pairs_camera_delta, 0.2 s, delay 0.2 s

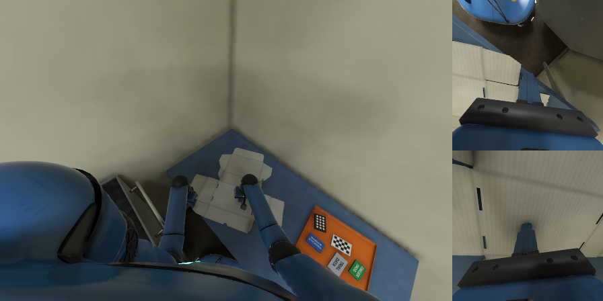R 82 281 910, -12 60 79, -99 -6 -11, 0. L -198 294 885, 5 65 75, -95 -21 25, 0. Base. Camera 893, 0 -64 -77

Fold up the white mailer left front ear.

R: position x=+2 y=+9 z=+7 rotation rx=-0.2 ry=+0.2 rz=-0.1 grip=+1 | L: position x=+11 y=+11 z=+11 rotation rx=-0.1 ry=-0.2 rz=+0.1 | base forward=+0 left=+0 turn_left=+0.0
